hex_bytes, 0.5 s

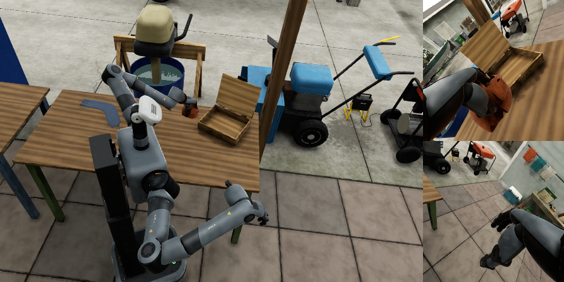R 238 1122 650, -8 100 -2, 97 8 23, 73, tips 16 2 124, 28 91 125, 6 91 125, -17 91 121. L -32 1291 1471, 2 100 2, -69 2 -73, 12, tips 17 -32 124, 25 -60 125, 6 -61 125, -13 -55 121. Base. Camera 1524, 5 72 69, 100 -7 0

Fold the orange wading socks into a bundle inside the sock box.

8008008008008008003D8800800800800800800800800800800800800800800800800800800E328008008008008008008008008008008008008ED800800
